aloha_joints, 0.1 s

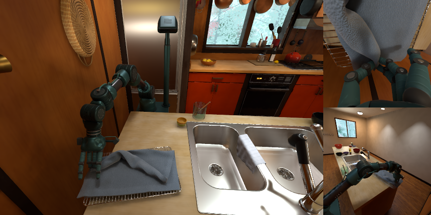R joints 9 46 60 0 56 -20, 800 -122 980, 32 -5 -95, 93 20 30, 4, tips 0 -14 144, 35 78 145, 12 11 146, -12 5 146, -35 77 145. Camera 1212 213 1552, -85 -5 -52, -7 100 0
[0.155, 0.803, 1.043, 0.002, 0.970, -0.354, 0.03, 0.000, -0.014, 0.144, 0.035, 0.078, 0.145, 0.012, 0.011, 0.146, -0.012, 0.005, 0.146, -0.035, 0.077, 0.145]

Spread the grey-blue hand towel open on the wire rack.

[0.158, 0.799, 1.054, -0.008, 0.955, -0.348, 0.00, 0.000, -0.003, 0.139, 0.035, 0.078, 0.145, 0.012, 0.003, 0.143, -0.012, -0.005, 0.142, -0.035, 0.077, 0.145]
